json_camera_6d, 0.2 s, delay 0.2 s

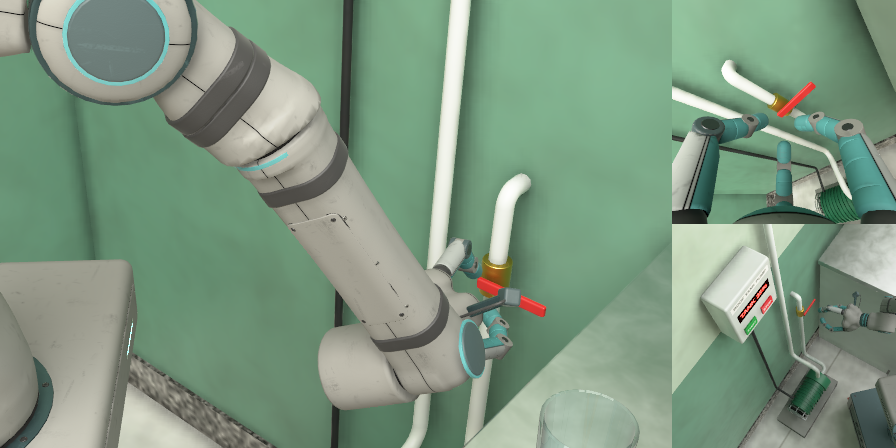R 161 92 1135, 46 -14 87, -6 98 20, 40, tips 0 -35 177, 24 14 176, -24 14 176. Camera 1431, 2 -85 -53
{"arm": {"position": [0.161, 0.092, 1.135], "rotation": [0.885, 0.146, -0.443, -0.063, 0.979, 0.195], "gripper": 0.040, "thumb": [0.000, -0.035, 0.177], "index": [0.024, 0.014, 0.176], "middle": [-0.024, 0.014, 0.176]}}

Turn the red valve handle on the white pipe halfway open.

{"arm": {"position": [0.203, 0.111, 1.149], "rotation": [0.781, 0.331, -0.529, -0.149, 0.922, 0.357], "gripper": 0.047, "thumb": [0.000, -0.034, 0.179], "index": [0.029, 0.017, 0.179], "middle": [-0.029, 0.017, 0.179]}}
